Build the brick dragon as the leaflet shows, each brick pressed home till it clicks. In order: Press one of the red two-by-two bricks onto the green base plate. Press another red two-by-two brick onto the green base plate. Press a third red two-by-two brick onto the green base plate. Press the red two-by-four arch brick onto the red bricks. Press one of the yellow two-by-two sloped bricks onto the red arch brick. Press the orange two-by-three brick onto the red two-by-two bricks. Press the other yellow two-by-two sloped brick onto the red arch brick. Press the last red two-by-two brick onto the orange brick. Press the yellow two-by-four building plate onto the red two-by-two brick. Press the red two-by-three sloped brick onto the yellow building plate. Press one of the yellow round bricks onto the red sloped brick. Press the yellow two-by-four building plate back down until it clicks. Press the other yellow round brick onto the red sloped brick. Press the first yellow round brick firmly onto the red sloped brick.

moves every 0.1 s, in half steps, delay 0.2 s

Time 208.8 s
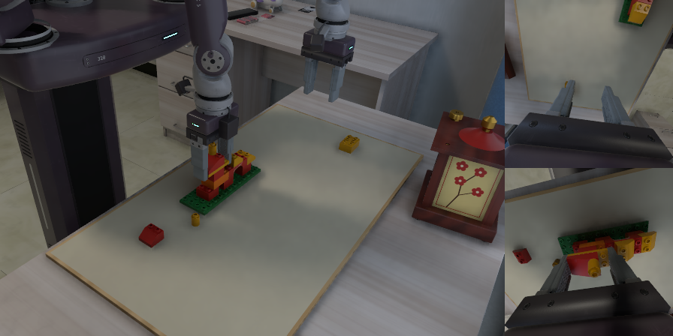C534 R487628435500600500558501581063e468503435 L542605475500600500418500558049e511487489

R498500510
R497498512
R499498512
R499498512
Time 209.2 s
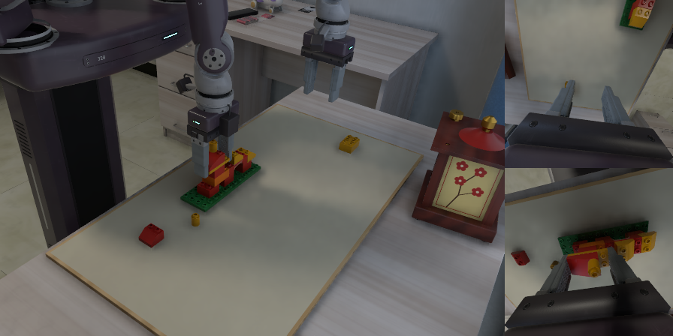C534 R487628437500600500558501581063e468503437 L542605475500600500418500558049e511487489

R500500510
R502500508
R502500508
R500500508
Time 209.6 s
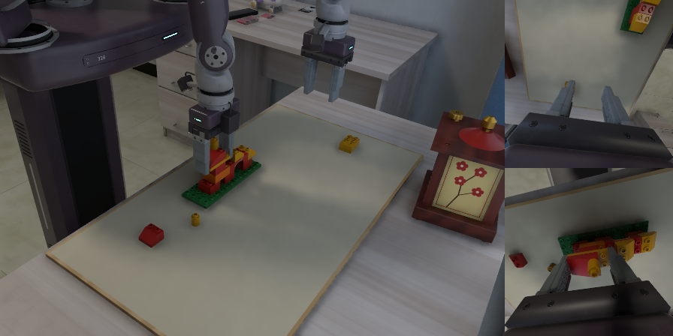C534 R487628439499600500558501581063e468503439 L542605475500600500418500558049e511487489

R498500506
hold
R498500500
R498502500
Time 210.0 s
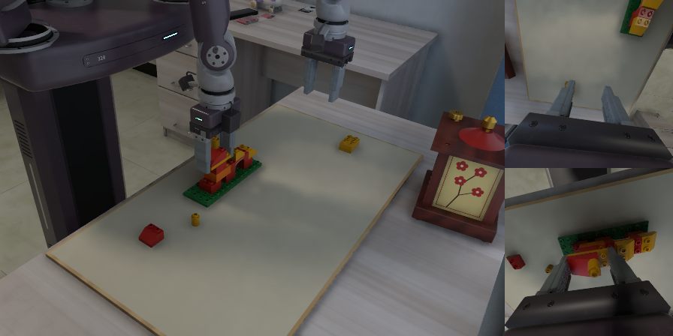C534 R488628441500600500558501581063e468504439 L542605475500600500418500558049e511487489

hold
hold
R498500500500500500514
R498500500500500500507
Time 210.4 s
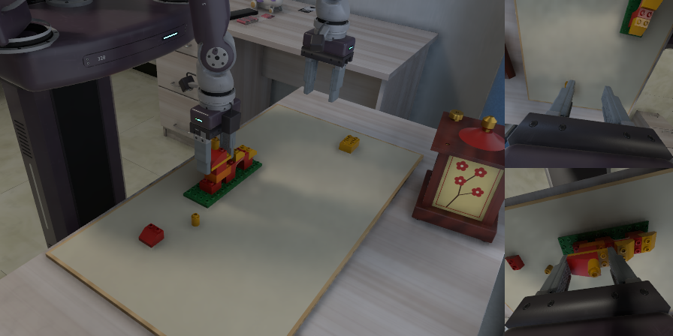C534 R488629441500600500558500581063e468504440 L542605475500600500418500558049e511487489

hold
hold
hold
R496490498
R494478498
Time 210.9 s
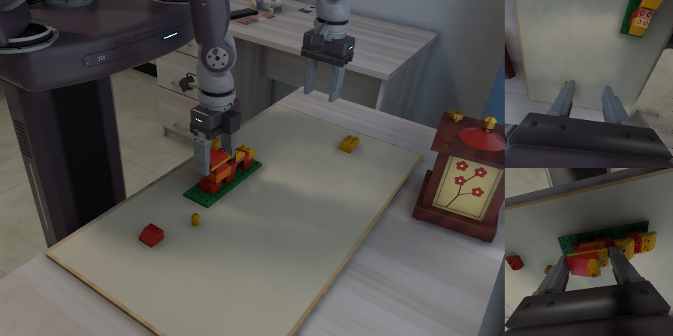C534 R488629441500600500558500581070e468504440 L542605475500600500418500558049e511487489

R496464500
R498452504
R500442500
R498436490
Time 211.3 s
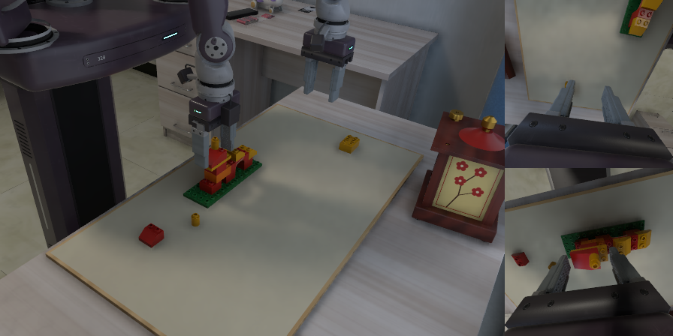C534 R487620441500600500558500581070e465498439 L542605475500600500418500558049e511487489

R494450466
R489472439
R485492423500498500500
R482504417500498500487
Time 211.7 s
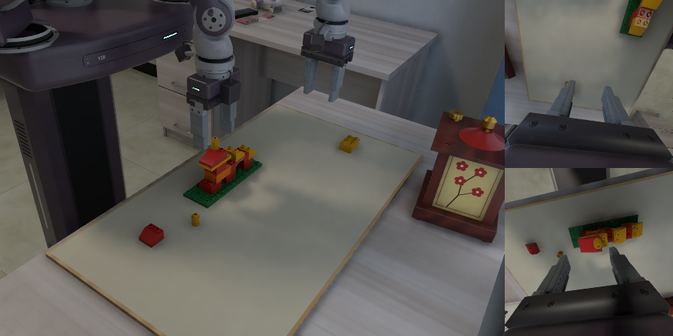C534 R486611431500600500558500582070e459490434 L542605475500600500418500558049e511487489

R481522423
R483540435498500502488
R484552451
R488558465498500500492
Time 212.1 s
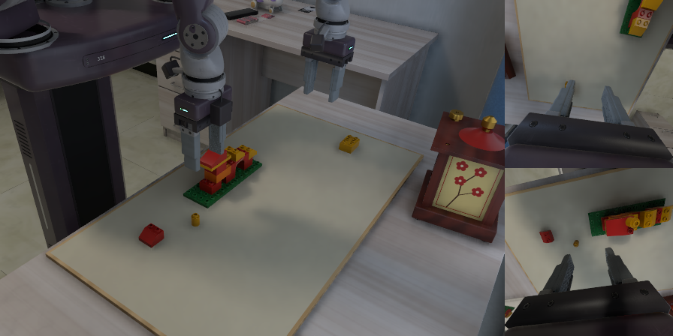C534 R483616417500600501557500582046e460493423 L542605475500600500418500558049e511487489

R489556477
R491552482
R493544488
R494536492
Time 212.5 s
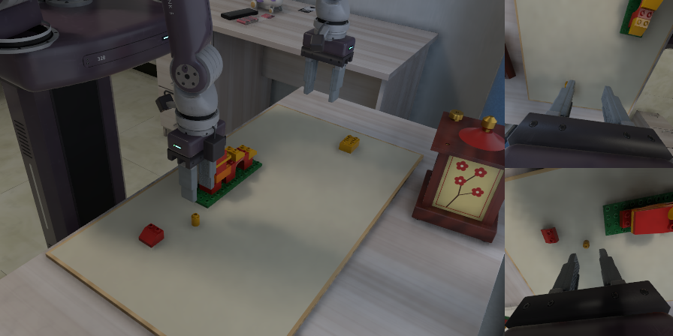C534 R481629411499600500557500582038e464503417 L542605475500600500418500558049e511487489

R496526496
R500518500
hold
hold
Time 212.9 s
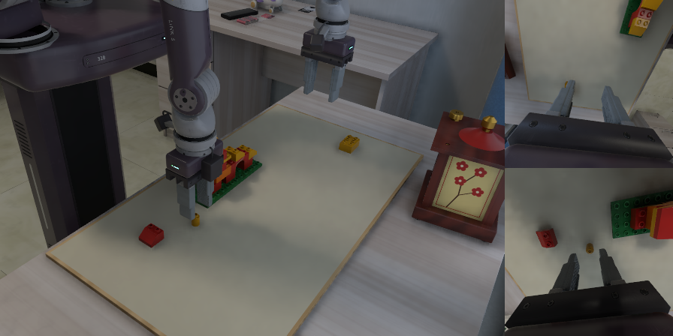C534 R481635410499600500557500582038e467509415 L542605475500600500418500558049e511487489

hold
hold
R498506502
R498512502
R498518502
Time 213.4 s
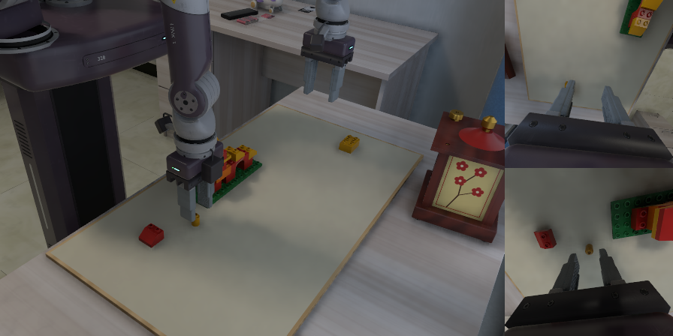C534 R481635411500600500557500582038e467510415 L542605475500600500418500558049e511487489

R498522502
R498522502
R498518502
R498512502
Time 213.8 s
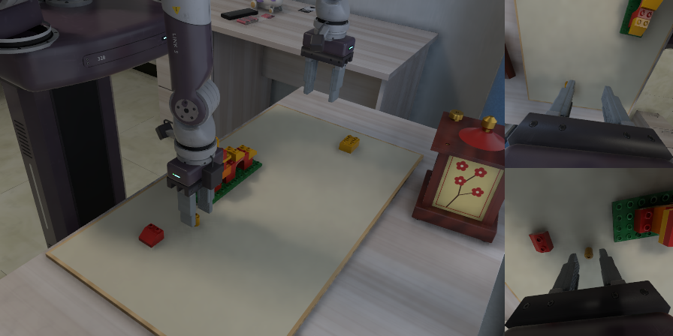C534 R481640411499600500557500582038e469514415 L542605475500600500418500558049e511487489

R498508502
hold
hold
hold
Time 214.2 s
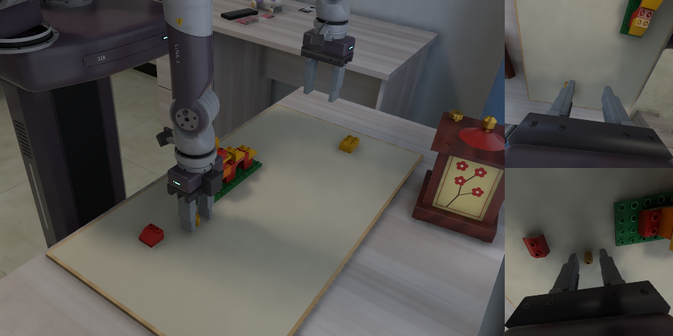C534 R481642411500600500557500582038e469516415 L542605475500600500418500558049e511487489

R498500498
R500500498500500500463
hold
R498500500
hold
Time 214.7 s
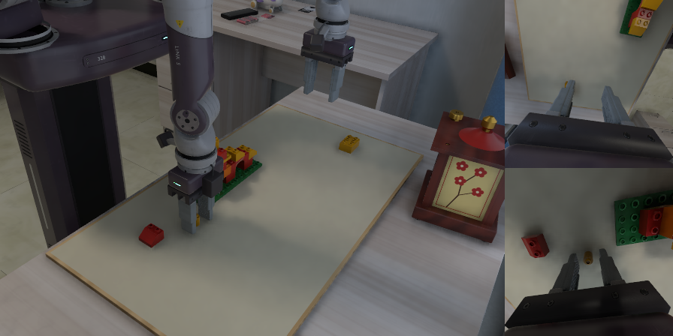C534 R481643411500600500557500582015e470516415 L542605475500600500418500558049e511487489

hold
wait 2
R498488502
R498476502
R500464500
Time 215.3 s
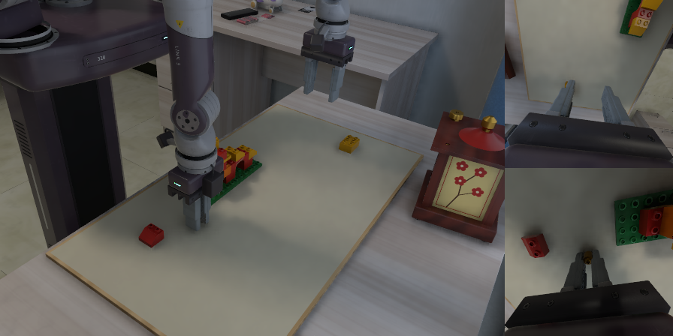C534 R481642411499600500557500582015e469516415 L542605475500600500418500558049e511487489

R500454502
R505444512
R509440528
R516440541
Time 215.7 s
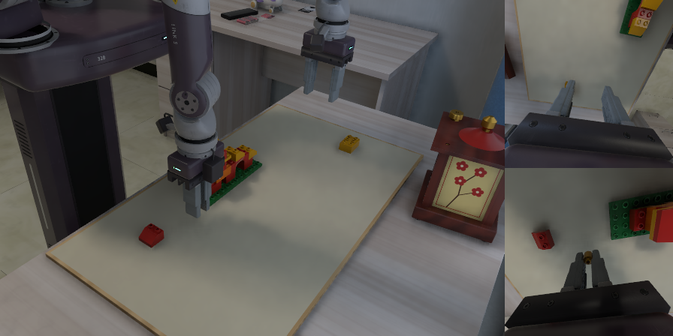C534 R482632412500600500557500582015e466507417 L542605475500600500418500558049e511487489

R522440549
R522442551
R520446551
R520456555502502500500
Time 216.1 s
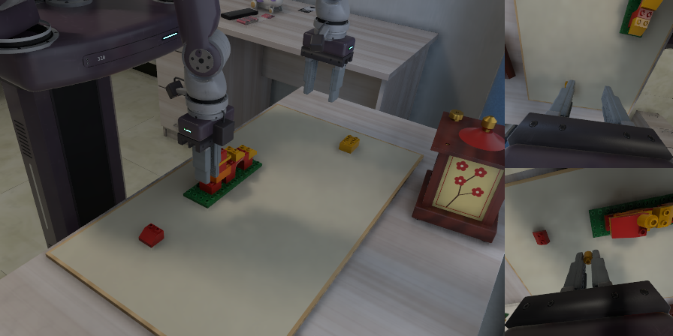C534 R487617423500600499557501582015e463496426 L542605475500600500418500558049e511487489

R519470559
R517488557
R514504551
R506516536
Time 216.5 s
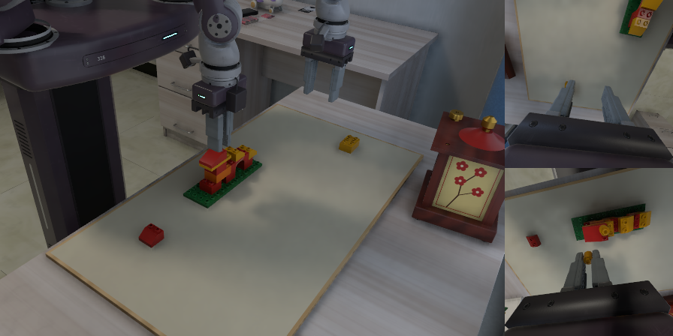C534 R491612434500600499558501582015e461492435 L542605475500600500418500558049e511487489

R501522522
R497520512
R498516506
R498510502
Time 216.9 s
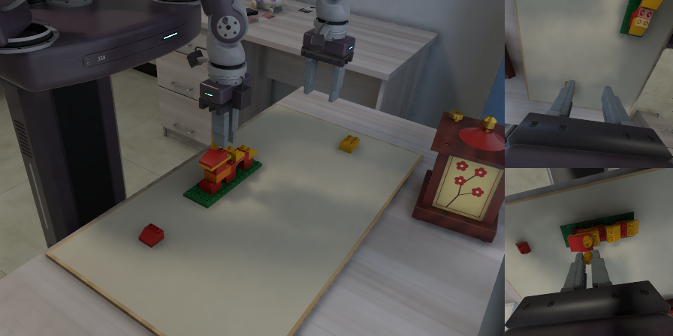C534 R492617440499600500558500582015e464495438 L542605475500600500418500558049e511487489

R498506502
hold
R498498500
hold
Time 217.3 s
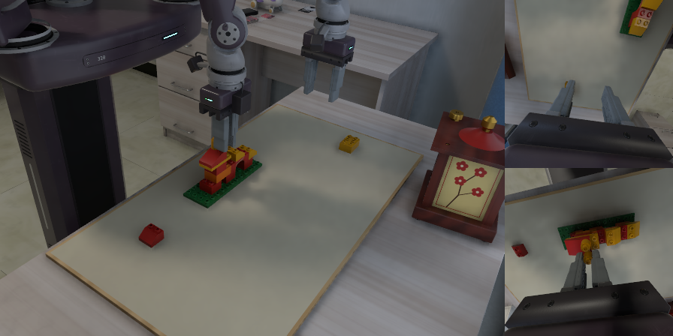C534 R492618440500600500558500582015e465497439 L542605475500600500418500558049e511487489

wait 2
R496500500
R494502500
R494504502
hold
R496500500
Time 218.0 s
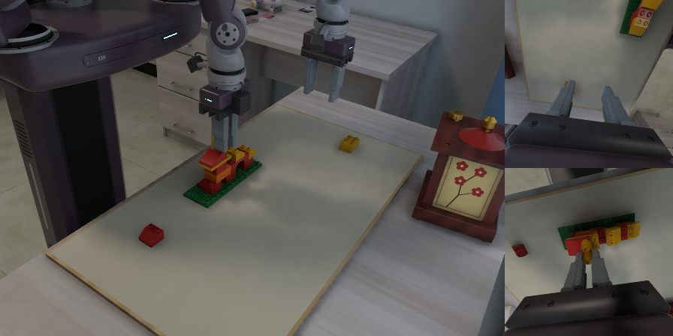C534 R492619440500600500558500582015e465497439 L542605475500600500418500558049e511487489

hold
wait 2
R498500500
R498502500
hold
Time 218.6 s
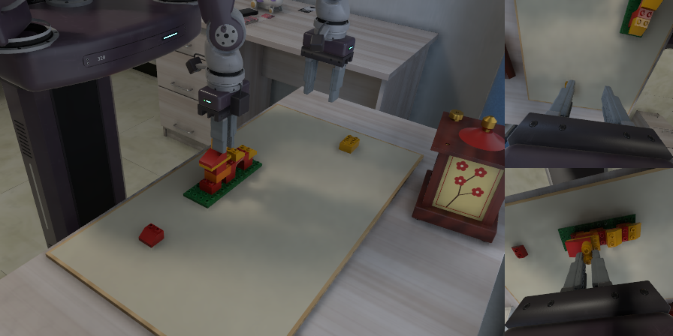C534 R492619440500600500558500582015e465497439 L542605475500600500418500558049e511487489

R496502498
hold
hold
R498502500
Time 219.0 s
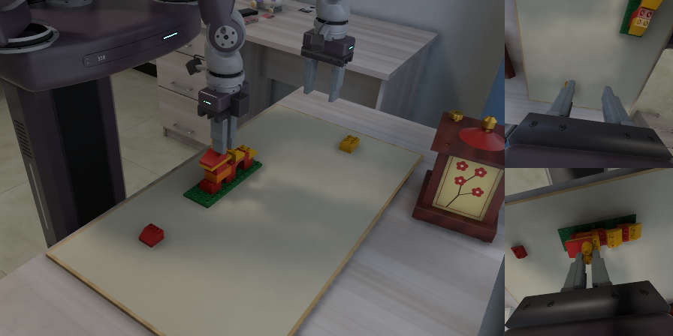C534 R491620440500600500558500582015e465498439 L542605475500600500418500558049e511487489

R498506500
R498510500
R498510500
R498512500
R498514500
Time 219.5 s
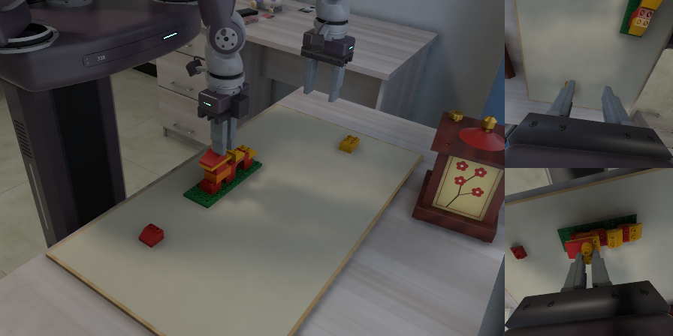C534 R491620440500600500558500582015e466498439 L542605475500600500418500558049e511487489

hold
hold
R496516500
hold
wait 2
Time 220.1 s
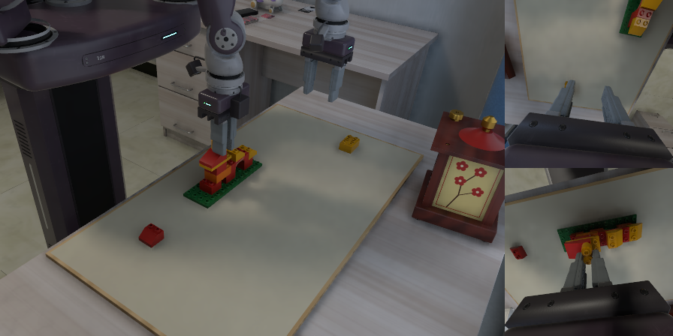C534 R491620440500600500558500582015e466498439 L542605475500600500418500558049e511487489

hold
hold
R496508500
R496502500500500500527
R496500500
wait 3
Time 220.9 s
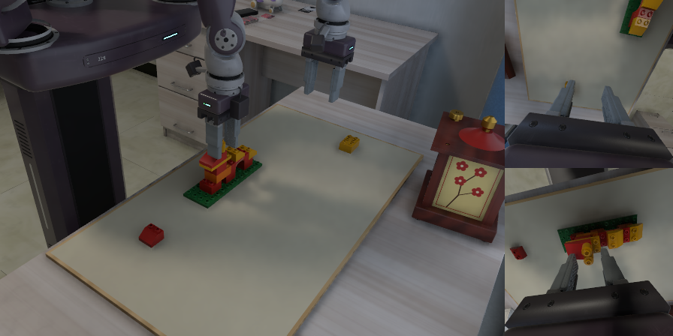C534 R491621440500600500558500582042e465498439 L542605475500600500418500558049e511487489

R498492500
R498486500
R498476500
R498468500
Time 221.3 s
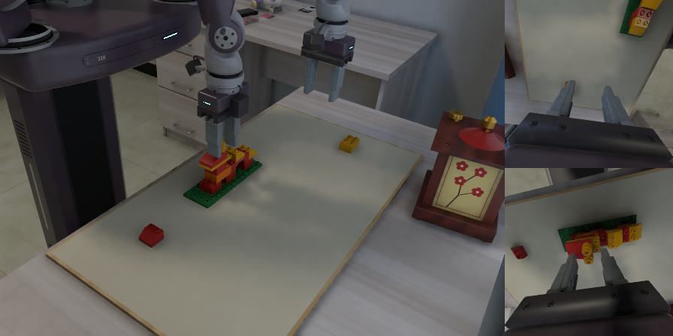C534 R491618440500600500558500582042e465497439 L542605475500600500418500558049e511487489

R498466500
R498468500
R498474500
R498484498
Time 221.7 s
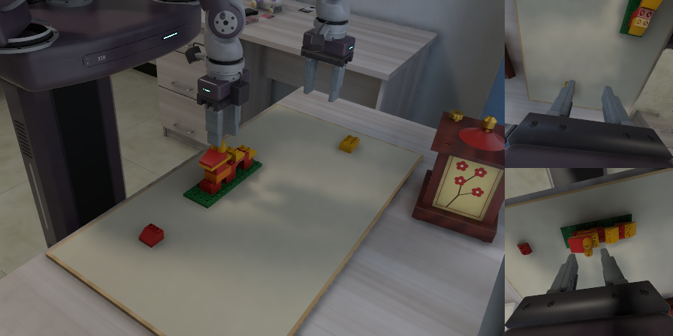C534 R491611441500600500558500582042e461492439 L542605475500600500418500558049e511487489

R498492498
hold
hold
hold
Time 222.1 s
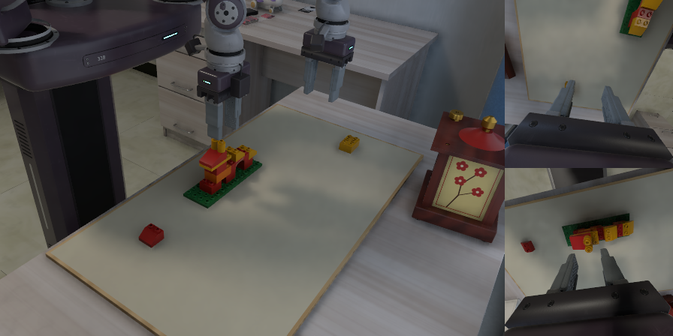C534 R491610440500600500558500582042e460490438 L542605475500600500418500558049e511487489

hold
R494500502500500500460
R490500504500500500460
R488500505500500500462
R488502505
R490502506
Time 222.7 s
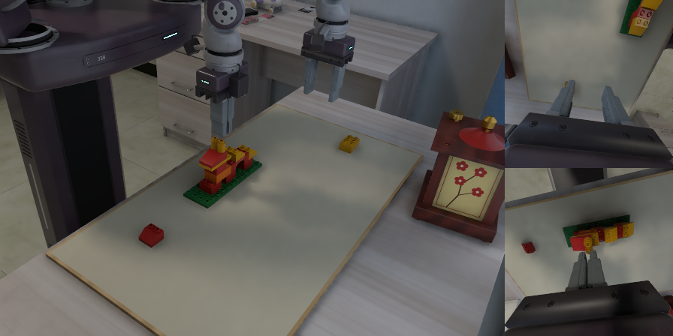C534 R490610441499600500558500582000e460490439 L542605475500600500418500558049e511487489

R490500506
R490498504
R490500504
R490502506
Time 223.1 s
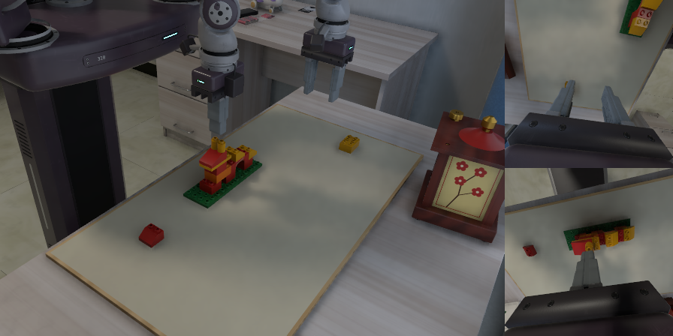C534 R488611442500600500558500582000e459490440 L542605475500600500418500558049e511487489

R490504508
R490504508
R490504506
R494506502
